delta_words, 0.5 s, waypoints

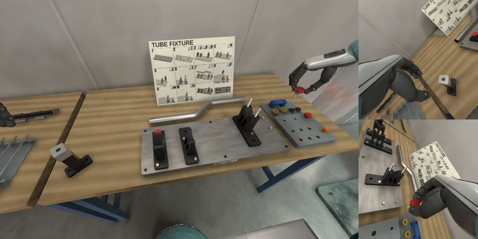R 431 285 402, 1 100 1, -83 0 55, 21, tips 15 27 124, 22 62 126, 4 64 125. L -409 241 176, 0 100 0, 0 0 -100, 47, tips 15 -16 125, 24 -77 126, 6 -78 125. Base. Camera 1339, 0 75 67, 100 0 0

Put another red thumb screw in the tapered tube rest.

R left 196 up 24 near 32 ccw 18 close 15t502511498i499492498m500498499 L right 0 open 1t500501500i500500500m500500500 B500500500
